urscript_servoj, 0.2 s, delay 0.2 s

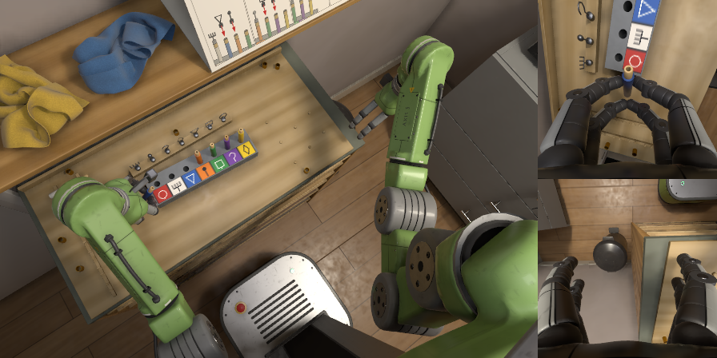R joints 42 -19 91 41 119 149 -13, 389 -471 75, 0 0 -100, 0 100 0, 126, tips 18 -74 147, 18 74 147, -18 74 147, -18 -74 147. L joints 0 -22 88 55 65 -141 66, 517 158 109, 19 -16 -97, -98 -13 -17, 9, tips 19 13 146, 18 -12 146, -18 -6 146, -18 5 146. Torso joints 651. Base. Camera 251 58 894, 18 -21 -96, -56 -83 8
servoj([0.7258, -0.3315, 1.5880, 0.7202, 2.0728, 2.6061, -0.2240]) # right
rq_move(0) # right
set_thumb([0.018, -0.074, 0.147]) # right
set_index([0.018, 0.074, 0.147]) # right
set_middle([-0.018, 0.074, 0.147]) # right
set_ring([-0.018, -0.074, 0.147]) # right
servoj([0.0026, -0.3761, 1.5320, 0.9613, 1.1324, -2.4685, 1.1511]) # left
rq_move(237) # left
set_thumb([0.019, 0.013, 0.146]) # left
set_index([0.018, -0.012, 0.146]) # left
set_middle([-0.018, -0.006, 0.146]) # left
set_ring([-0.018, 0.005, 0.146]) # left
set_torso([0.651])
set_base([0.000, 0.000, 0.0000])

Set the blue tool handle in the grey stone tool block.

servoj([0.7254, -0.3305, 1.5935, 0.7153, 2.0689, 2.6105, -0.2272]) # right
servoj([0.0734, -0.3366, 1.4655, 0.9150, 1.4660, -2.2762, 1.1524]) # left
rq_move(255) # left
set_thumb([0.019, 0.005, 0.143]) # left
set_index([0.018, -0.001, 0.141]) # left
set_middle([-0.018, 0.007, 0.140]) # left
set_ring([-0.018, -0.009, 0.140]) # left
set_torso([0.649])
set_base([0.000, 0.000, -0.0002])
